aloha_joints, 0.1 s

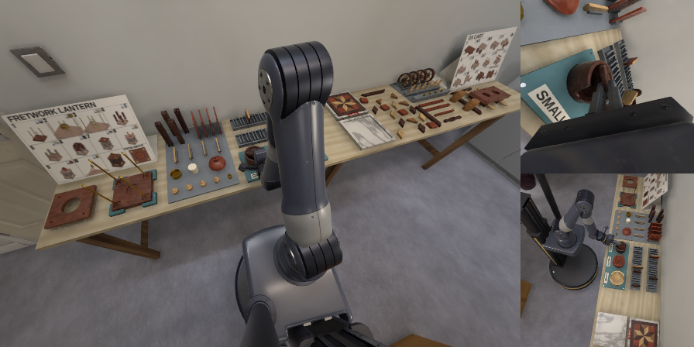R joints -10 38 132 3 -52 -91, 484 64 893, 88 10 -47, 46 6 88, 8. Torso joints 474. Base. Head -12 57. Camera 9 140 1486, 53 -11 -84, -20 -98 0
[-0.173, 0.670, 2.298, 0.060, -0.914, -1.586, 0.07, 0.474, 0.000, 0.000, 0.000, -0.202, 1.001]

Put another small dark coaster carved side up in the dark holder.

[-0.170, 0.694, 2.295, 0.057, -0.935, -1.584, 0.00, 0.474, 0.000, 0.000, 0.000, -0.203, 1.001]
